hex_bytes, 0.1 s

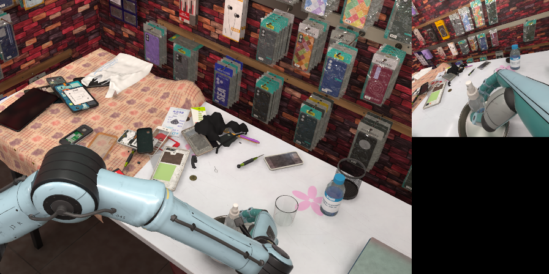R 121 979 772, -55 66 51, 69 1 72, 32, tips 18 28 148, 28 77 149, 8 79 150, -12 51 67, -26 50 61. Camera 1074, 3 66 75, 100 -5 0

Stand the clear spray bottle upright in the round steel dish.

7EA7FE812800800800D88800800800800800800800800800800800800800800800
